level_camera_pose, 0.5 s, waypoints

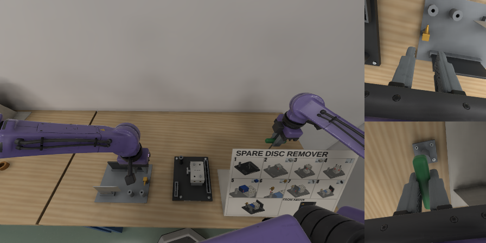R 397 544 357, 1 100 0, -2 0 -100, 17. L -160 564 242, 0 100 0, -100 0 2, 32. Base. Camera 705, 0 76 65, 100 0 0
R599636339501600500498500400017 L460641311500600500400500502032 B500500500

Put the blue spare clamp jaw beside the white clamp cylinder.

R599640339501600500498500400000
